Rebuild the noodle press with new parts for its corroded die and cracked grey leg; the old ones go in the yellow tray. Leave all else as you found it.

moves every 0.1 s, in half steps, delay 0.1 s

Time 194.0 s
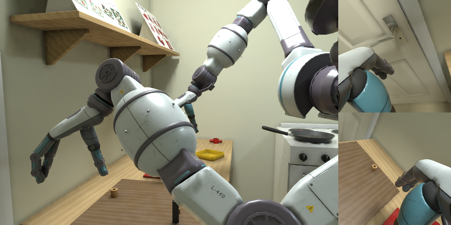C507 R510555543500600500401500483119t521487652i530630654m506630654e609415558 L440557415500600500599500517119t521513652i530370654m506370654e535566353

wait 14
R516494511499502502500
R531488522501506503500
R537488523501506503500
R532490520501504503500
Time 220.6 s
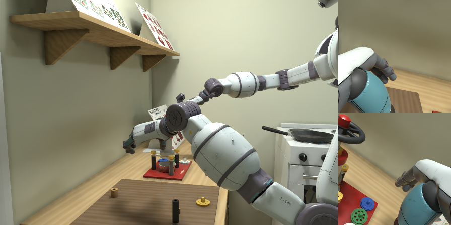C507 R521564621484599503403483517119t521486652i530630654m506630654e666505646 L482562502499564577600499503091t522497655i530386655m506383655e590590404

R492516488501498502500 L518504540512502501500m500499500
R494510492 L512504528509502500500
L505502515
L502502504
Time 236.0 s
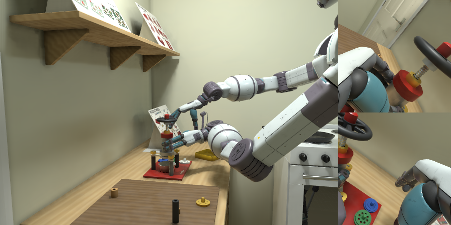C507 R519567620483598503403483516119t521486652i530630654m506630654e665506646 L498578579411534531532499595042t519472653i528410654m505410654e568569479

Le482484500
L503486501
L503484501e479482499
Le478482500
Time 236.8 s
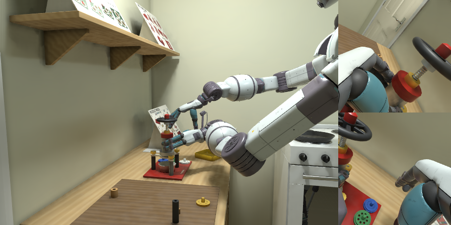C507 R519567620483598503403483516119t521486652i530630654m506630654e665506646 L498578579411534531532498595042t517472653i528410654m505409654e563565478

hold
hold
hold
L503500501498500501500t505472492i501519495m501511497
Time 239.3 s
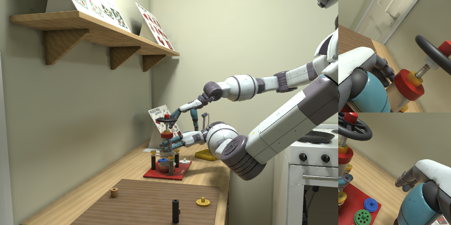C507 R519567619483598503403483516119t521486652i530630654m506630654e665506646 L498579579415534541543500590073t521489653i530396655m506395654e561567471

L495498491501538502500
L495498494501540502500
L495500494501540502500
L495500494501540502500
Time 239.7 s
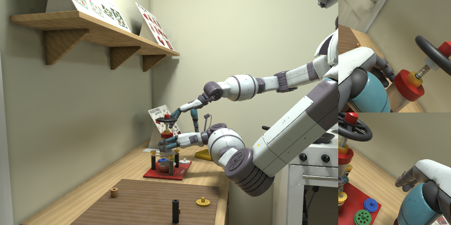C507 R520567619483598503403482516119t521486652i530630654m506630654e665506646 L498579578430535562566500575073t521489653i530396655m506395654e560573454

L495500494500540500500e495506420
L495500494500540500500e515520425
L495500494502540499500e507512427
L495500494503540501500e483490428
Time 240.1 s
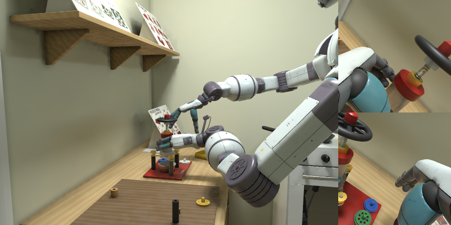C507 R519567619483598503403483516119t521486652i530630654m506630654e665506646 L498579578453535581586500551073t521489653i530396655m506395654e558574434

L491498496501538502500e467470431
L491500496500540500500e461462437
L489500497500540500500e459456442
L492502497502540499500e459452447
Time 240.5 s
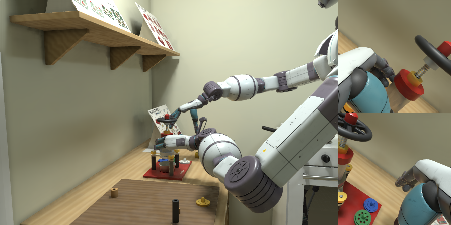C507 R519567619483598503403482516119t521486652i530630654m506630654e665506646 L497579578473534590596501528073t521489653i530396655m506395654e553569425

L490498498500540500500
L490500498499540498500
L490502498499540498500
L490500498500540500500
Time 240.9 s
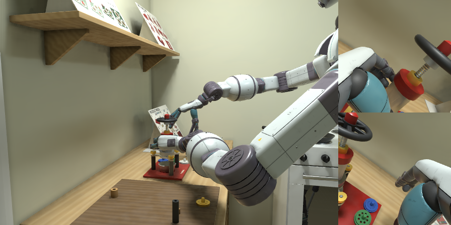C507 R520567619483598503403483516119t521486652i530630654m506630654e665506646 L497579578503534594600500497073t521489653i530396655m506395654e543556414

L490498498500540500500
L491498500499538498500
L489498501499538498500
L489500501500540500500
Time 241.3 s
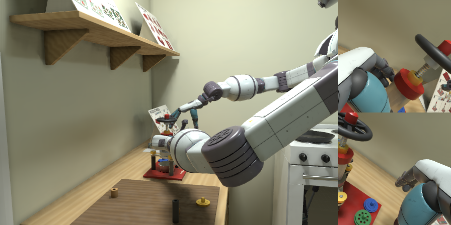C507 R519567619483598503403483516119t521486652i530630654m506630654e665506646 L497579578529534590595500469073t521489653i530396655m506395654e533541413

L487500500498540501500
L489498501498538501500
L490496503497538499500e466428551
L491500505497540499500e475446560
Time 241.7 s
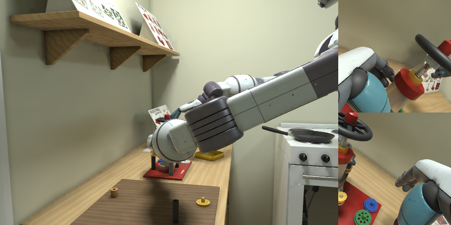C507 R519567619483598503403483516119t521486652i530630654m506630654e665506646 L496579578550534580585501447073t521489653i530396655m506395654e526527419

L491500505498538501500e483458567
L491498505500534500500
L493496504500528500500
L496502502498522501500
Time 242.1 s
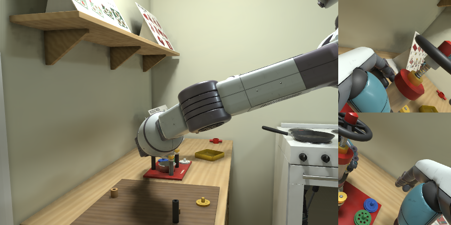C507 R519567619483598503403482516119t521486652i530630654m506630654e665506646 L495579578571534562566501425073t521489653i530396655m506395654e522519434

L497500504498514501500
hold
L500500500500502500500
hold
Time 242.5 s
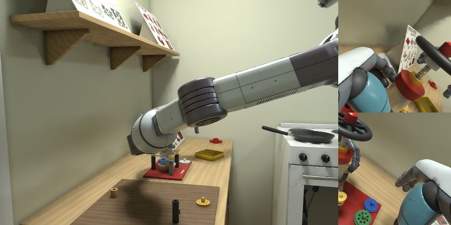C507 R519567619483598503403483516119t521486652i530630654m506630654e665506646 L495579578576534555559500419073t521489653i530396655m506395654e522518438

hold
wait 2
L501502502
hold
L501502502
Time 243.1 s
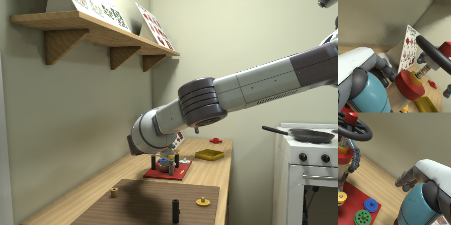C507 R519567619483598503403483516119t521486652i530630654m506630654e665506646 L495579579576534555559501419073t521489653i530396655m506395654e522518439

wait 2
L499500498t500496500i500503500m500503500
L499498498t500494500i500505500m500505500
Li500505500m500505500
L500498500t500496500i500505500m500505500
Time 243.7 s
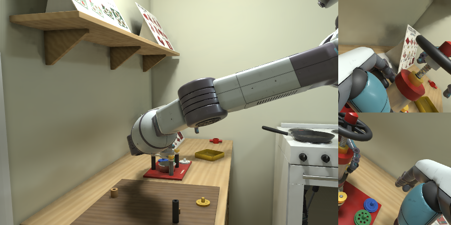C507 R519567619483598503403483516119t521486652i530630654m506630654e665506646 L495579578576534555559501419064t521484653i530400655m506400654e522518438

Lt500496500i500505500m500505500
Li500505500m500505500
Lt500496500i500505500m500505500
Lt500496500i500505500m500505500
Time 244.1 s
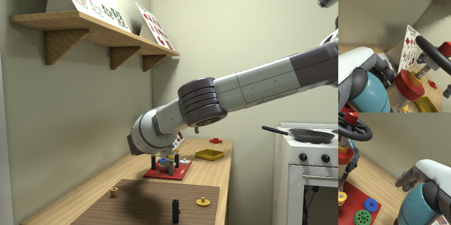C507 R519567619483598503403483516119t521486652i530630654m506630654e665506646 L495579578576534555559500419053t521480653i530406655m506406654e522518438

Lt500496500i500505500m500505500
Lt500496500i500505500m500505500
Lt500496500i500501500m500499500
Lt500501500i500502500m500501500
Lt501484497i500512497m500506498
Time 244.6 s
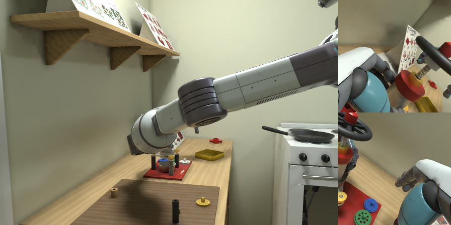C507 R519567619483598503403483516119t521486652i530630654m506630654e665506646 L495579578576534555559501419046t521476653i530409655m506409655e522518439

Lt503467491i499523494m500513496
Lt505456485i499531490m501516495
hold
Lt505456485i500531490m501517495
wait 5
L502498499500498500500
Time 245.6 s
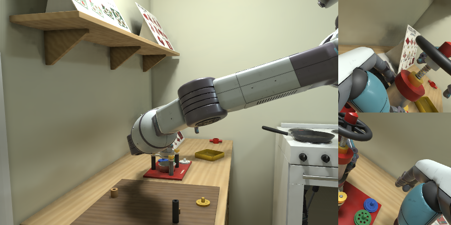C507 R519567619483598503403483516119t521486652i530630654m506630654e665506646 L495579578576534555559500419042t522473653i530411654m506411654e522518439

L501498497500492500500
L503496496500488500500
L503494496500486500500
L504494498500486500500
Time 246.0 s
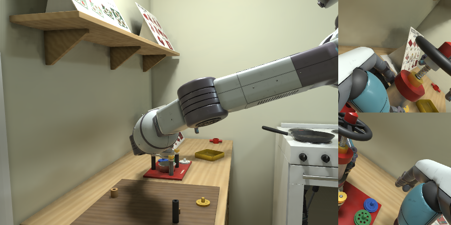C507 R519567619483598503403483516119t521486652i530630654m506630654e665506646 L495579578572535561565500424042t521473653i530412654m506411655e522518434

L504492498500486500500
L504492498502486499500
L504490498502486499500
L504490498503486501500
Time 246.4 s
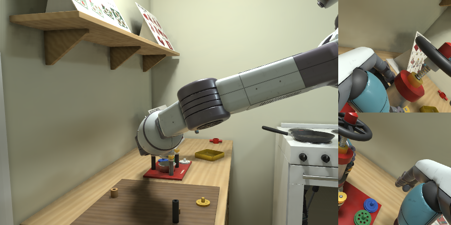C507 R519567619483598503403483516119t521486652i530630654m506630654e665506646 L495579578565534568572499431042t520473653i530412654m506411655e522519428

L504488498501486502500
L504488498502484499500
L504486498502484499500
L503486496503486501500
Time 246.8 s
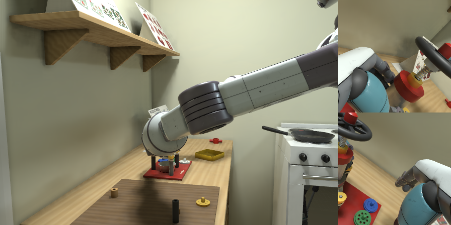C507 R519567619483598503403483516119t521486652i530630654m506630654e665506646 L496579578557535574579499439042t519474653i529412654m506411655e523521423

L504484498504486503500
L504482498503486501500
L504482498503486501500
L504482498504486503500
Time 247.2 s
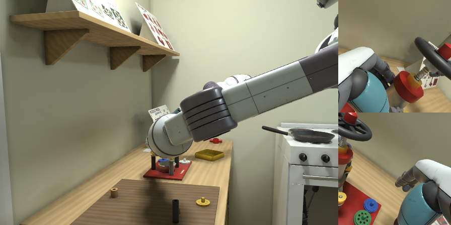C507 R519567620483598503403483516119t521486652i530630654m506630654e665506646 L496578578550535580585498448042t517474653i529412654m506411655e524524418

L504482498504486503500
L504482498503486501500
L504482498503486501500
L504480498504486503500
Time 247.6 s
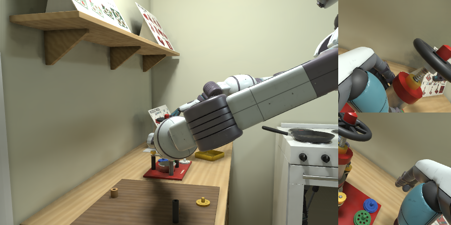C507 R519567620483598503403483516119t521486652i530630654m506630654e665506646 L496578578541535584590498457041t515474653i529412654m506411655e527529415

L505480497504486503500
L505478497504486503500
L506478499504486503500
L506478499504486503500t511455484
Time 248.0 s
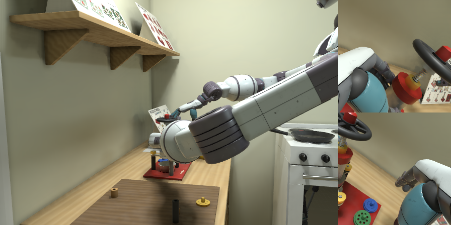C507 R519567620483598503403483516119t521486652i530630654m506630654e665506646 L496577578533535588594498465041t513474652i529413654m506411655e529534413

L504478498502486504500
L505478497502486504500
L505478497504486503500
L504480498504488503500
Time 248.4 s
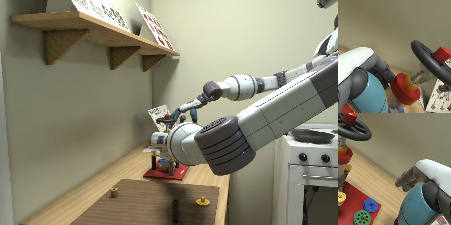C507 R519567620483598503403483516119t521486652i530630654m506630654e665506646 L496576578523535591597498476041t510474652i529413654m506411655e534542412

hold
hold
hold
hold
L504484498503492505500
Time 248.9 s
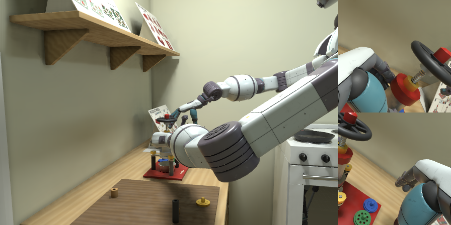C507 R519567620483598503403483516119t521486652i530630654m506630654e665506646 L496576578520535591598498479041t510474652i529413654m506411655e535544412

L505488497503484505500e521536502
L508494498502478504500
L508496498502478504500
L508498498502478504500
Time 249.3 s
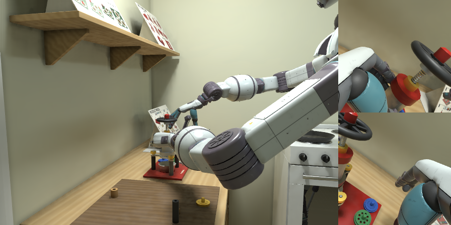C507 R519567620483598503403483516119t521486652i530630654m506630654e665506646 L496576578511535593599499489041t510474652i529413654m506412655e539550413

L508500498501478502500
L508500498501478502500e524536517
L508500498501478502500
L509500500499478503500
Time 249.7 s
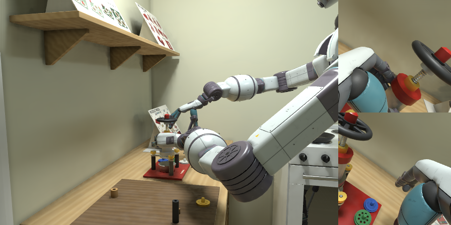C507 R519567619483598503403483516119t521486652i530630654m506630654e665506646 L496577578494534594600499506041t512474652i530413654m506412655e545560417

L509500500499478503500
L507500501501480502500
L507500501501480502500e521524528
L507498501500478500500e517522529
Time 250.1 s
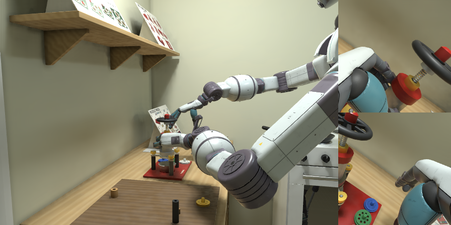C507 R519567619483598503403483516119t521486652i530630654m506630654e665506646 L497577578480534592598499521041t512474652i530413654m507412655e550566422

L507498501498478501500e519522533
L507500501499478503500e522524534
L508498503501478502500e521520536
L508498503500478500500
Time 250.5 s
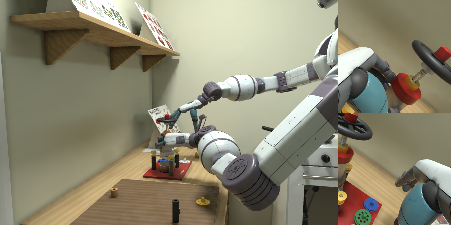C507 R519567619483598503403483516119t521486652i530630654m506630654e665506646 L497577578466534587593500537041t513474652i530413654m507412655e554571429

L508498503498478501500
L506498504498478501500t511455484
L506498504500478500500
L506498504501478502500
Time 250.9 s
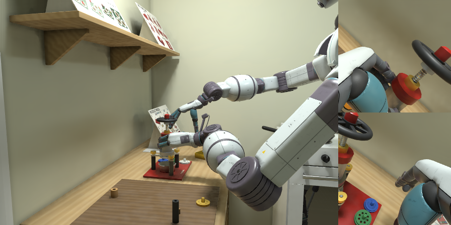C507 R519567619483599503403483516119t521486652i530630654m506630654e665506646 L497577578454535582587500549041t513474652i530413654m507412655e558574435

L507500505499478503500e516508544
L506500504498478501500
L506498504498480501500
L507498505498480501500
